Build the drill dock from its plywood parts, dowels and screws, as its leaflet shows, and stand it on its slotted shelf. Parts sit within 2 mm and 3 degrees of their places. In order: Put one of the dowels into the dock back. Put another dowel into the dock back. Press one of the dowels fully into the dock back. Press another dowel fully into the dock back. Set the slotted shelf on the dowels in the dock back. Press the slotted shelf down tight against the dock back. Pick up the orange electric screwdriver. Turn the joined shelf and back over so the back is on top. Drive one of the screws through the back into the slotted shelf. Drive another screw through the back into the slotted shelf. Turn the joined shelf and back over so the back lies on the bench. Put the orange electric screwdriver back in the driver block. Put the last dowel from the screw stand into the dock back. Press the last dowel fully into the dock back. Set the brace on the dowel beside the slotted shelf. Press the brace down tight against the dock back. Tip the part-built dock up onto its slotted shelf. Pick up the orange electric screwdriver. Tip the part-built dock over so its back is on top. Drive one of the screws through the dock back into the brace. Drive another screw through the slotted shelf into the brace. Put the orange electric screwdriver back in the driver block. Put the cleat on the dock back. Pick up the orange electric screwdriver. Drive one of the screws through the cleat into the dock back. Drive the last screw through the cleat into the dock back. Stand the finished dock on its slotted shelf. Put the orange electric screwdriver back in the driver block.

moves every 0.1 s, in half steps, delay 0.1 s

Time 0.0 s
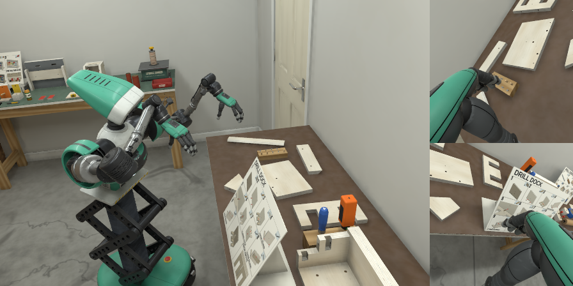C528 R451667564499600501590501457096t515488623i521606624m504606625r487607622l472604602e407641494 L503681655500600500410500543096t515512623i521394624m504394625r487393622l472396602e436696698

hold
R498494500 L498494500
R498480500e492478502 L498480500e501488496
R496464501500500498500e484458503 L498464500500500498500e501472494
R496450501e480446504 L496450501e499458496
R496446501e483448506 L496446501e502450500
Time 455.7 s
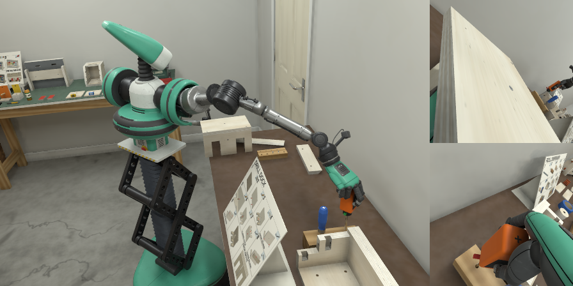C528 R596679483516598510550501413035t506523623i524570625m508575625r490543556l478541551e502604532 L499711673509501400400501491013t515471624i527443625m504443625r488442621l473444609e395686694

R498540499
R498542499 Li501519492l500502499
R497540501
R497530501
R497520501
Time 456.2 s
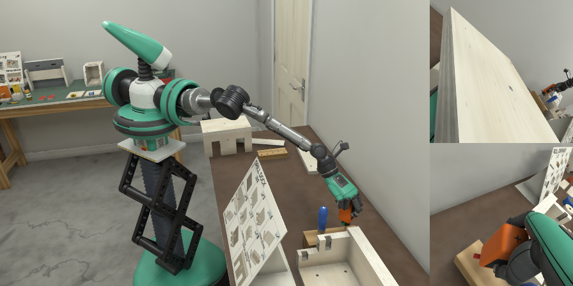C528 R596691482516598510549501413035t506523623i523571625m507575625r490543556l478541551e505609532 L499711673509501400400502491013t514470624i520443625m504442625r488442621l472443609e395686694

R498510499
hold
R500498500
hold
hold
R497500501t503518496i499492498m500491498
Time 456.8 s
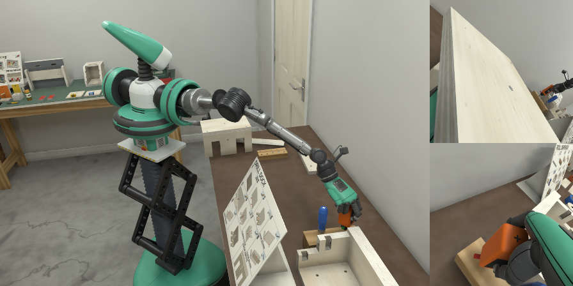C528 R596694482516598510549501413035t506523623i523571625m507575625r490543556l478541551e506611533 L499711673509501400400502491013t514470624i520443625m504442625r488442621l472443609e395686694

Rt501500500i500499500m500499500
Rt500499500i500501500m500501500
Rt500499500i500502500m500502500 Lt505462482l499501500
Rt500499500i500502500m500502500
Rt500498500i500503500m500502500
Rt504490500i500508500m499507500r500499504l500499501
Rt506487501i500513500m499512500l501498505
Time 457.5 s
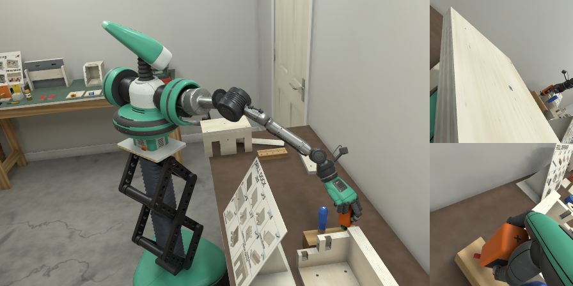C528 R596694482516598510549501413042t506519623i523574625m508578626r490543556l478541551e506611533 L499711673509501400400502491013t514470624i520443625m504442625r488442621l472443609e395686694

Rt506487501i500512500m499512500r500497504 Lt504462482l500502500
Rt505493501m499506500r500499505l500499503
Rt503497500m499500500r500499505l500500502
Rl500500502 Lm501511495l500503499
Rt501500500m500499500
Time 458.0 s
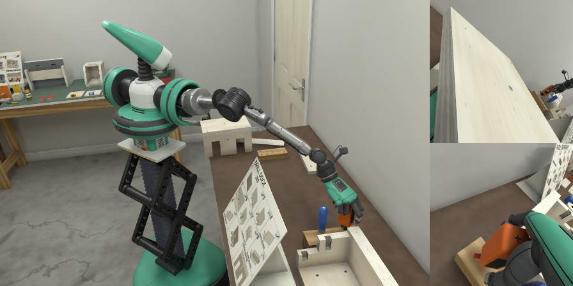C528 R596694482516598510549501413069t514505625i523588625m506590626r490540563l478539556e506611533 L499711673509501400400502491013t514470624i520443625m504442625r488442621l472443610e395686694

Rr500500502l500500502
hold
Rl501500501
Rl501500501
R500486500t500495500i500505500m500505500
R500466500 L501496498504500502500
R498446499
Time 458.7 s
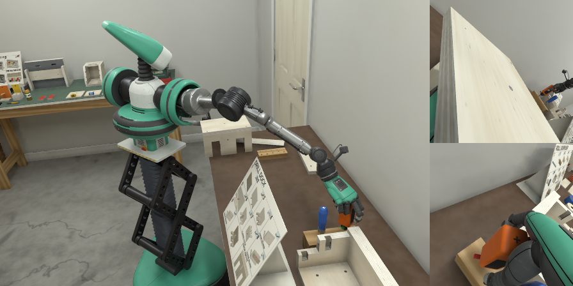C528 R596692483516598510549501413074t515502625i523591626m506592626r490540566l479539560e506610533 L499711673509501400400502491013t514470624i520443625m505443625r488442621l472444609e395686694

R498434499 L498496499504500502500
R500428500 L499496497
R499422502 L499498497504500502500
R503436528502494501500 L501498498
R511466569500486500500 L501498498504500502500
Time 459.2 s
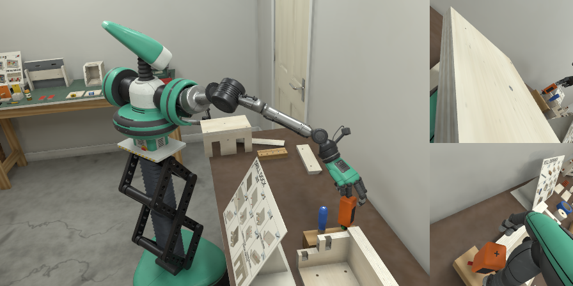C528 R596674483516598510550500413079t515500625i523593625m506594626r490540566l479539560e501602532 L499711672509503400400501491013t514470624i520443625m505442625r488442621l472444609e395686694

R516492600497480501500
R517504611497478501500 L500498500504500502500
R517508611497478501500
R516508609497480501500
R514510610499480502500
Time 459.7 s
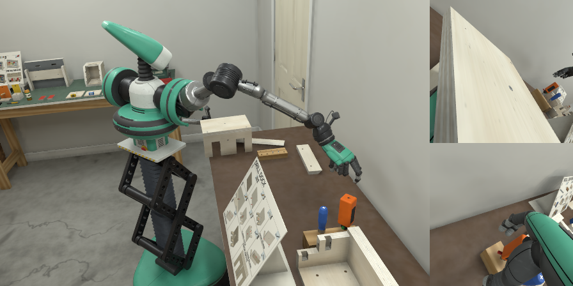C528 R600672511514599509565498424079t515500625i523593625m506594626r490540566l479539560e500591538 L499711672509505401400501491013t514470624i520443625m505442625r488442621l472444609e394686694

R511512611499478502500e508486521
R509514612497476501500 L501498498
R505518610497478501500
R499520609497478501500 Lt503462482r500502500l501503499
R495526608499478502500 L500498500
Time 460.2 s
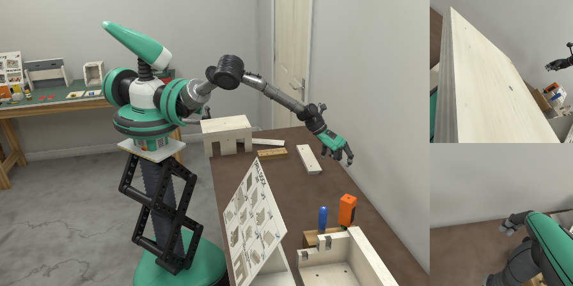C528 R601676541510599508579497439079t515500625i523593625m506594626r490540566l479539560e504586546 L499711672509505401400501491013t514470624i520443625m505442625r488442621l472444609e394686694

R490528608499478502500
R487530606497478501500
R487530606498478499500 Li499518492r500504499
R489532607498478499500
R491534606497478501500
